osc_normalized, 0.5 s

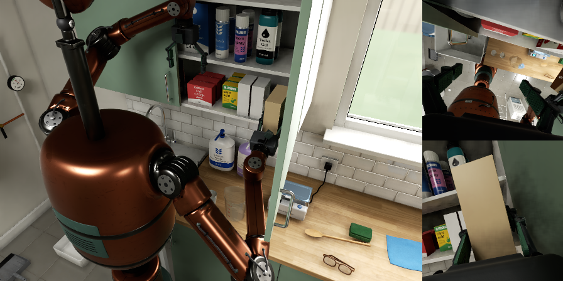R 504 -414 615, 95 0 31, 0 -100 0, 59. L 509 -18 724, 0 0 -100, 0 -100 0, 138. Camera -554 -630 1261, 73 34 -60, 42 -91 0

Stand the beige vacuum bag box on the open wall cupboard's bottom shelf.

[0.527, 0.013, 0.005, 0.000, 0.000, 0.000, 0.17, 0.000, 0.000, 0.000, 0.000, 0.000, 0.000, -1.00]
